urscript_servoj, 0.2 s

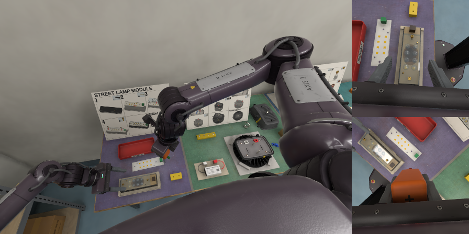R joints 91 37 -107 124 -67 -18 136, 381 -73 264, 18 14 -97, 61 -79 0, 42. L joints 28 50 -57 90 -61 7 -172, 373 128 117, -13 -65 -75, -98 20 0, 68. Torso joints 937. Base. Head -22 53. Camera 125 -27 818, 55 -23 -80, -37 -93 0
servoj([1.5877, 0.6461, -1.8691, 2.1700, -1.1621, -0.3184, 2.3794]) # right
rq_move(158) # right
servoj([0.4805, 0.8712, -0.9931, 1.5667, -1.0612, 0.1146, -3.0075]) # left
rq_move(97) # left
set_torso([0.937])
set_base([0.000, 0.000, 0.0000])
set_head([-0.3840, 0.9253])

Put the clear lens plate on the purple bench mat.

servoj([1.6239, 0.8295, -1.8783, 2.2062, -1.1623, -0.2871, 2.3218]) # right
rq_move(182) # right
servoj([0.4954, 0.8479, -1.0515, 1.5411, -1.0125, 0.1117, -3.0096]) # left
set_base([0.000, 0.000, 0.0001])
set_head([-0.3819, 0.9232])
